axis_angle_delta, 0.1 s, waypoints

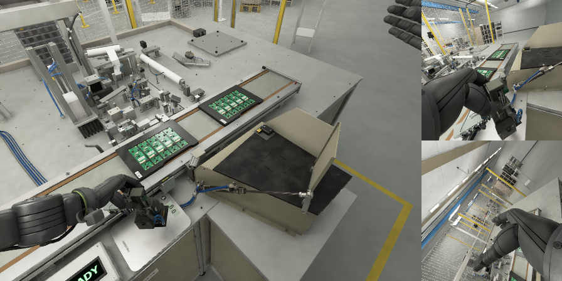R 496 -260 466, 41 90 14, 91 -40 -12, 81, tips 13 -10 103, 18 89 104, 3 89 105, -11 90 102, -24 88 86. L 385 196 76, 11 -50 -86, -99 2 -14, 16, tips 14 -20 105, 18 -54 106, 3 -44 105, -10 -47 102, -22 -50 92. Camera 134 4 558, 69 3 -73, 5 -100 0

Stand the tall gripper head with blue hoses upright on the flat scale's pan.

right position: -0.1 0.0 0.1; rotation: 0.16 -0.98 -0.15 0.1
left position: -0.6 0.6 -1.3; rotation: -0.70 0.59 -0.40 0.4; gripper: 0.1; thumb: 0.3 -3.5 -1.6; index: -0.1 2.4 -1.1; middle: 0.0 0.5 -0.2; ring: 0.0 0.3 -0.1; little: 0.1 0.0 0.0
